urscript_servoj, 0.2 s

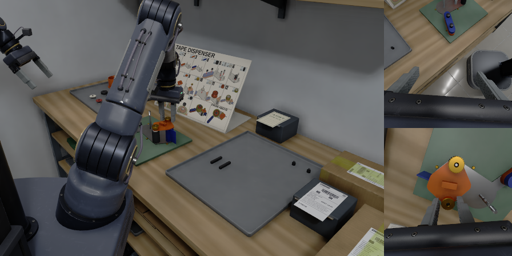R joints 4 36 -4 87 -21 57 -158, 518 -287 88, 0 0 -100, 30 95 0, 33. L joints 17 34 22 73 3 76 -91, 538 172 225, -2 -57 -82, -100 4 0, 110. Torso joints 480. Base. Camera -522 -411 607, 88 3 -47, 3 -100 0
servoj([0.0650, 0.6238, -0.0721, 1.5202, -0.3695, 0.9890, -2.7545]) # right
rq_move(180) # right
servoj([0.3034, 0.5891, 0.3887, 1.2815, 0.0510, 1.3187, -1.5909]) # left
rq_move(0) # left
set_torso([0.480])
set_base([0.000, 0.000, 0.0000])

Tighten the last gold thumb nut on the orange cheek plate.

servoj([0.0669, 0.6234, -0.0725, 1.5168, -0.3643, 0.9914, -2.7508]) # right
rq_move(228) # right
set_base([0.000, 0.000, -0.0003])
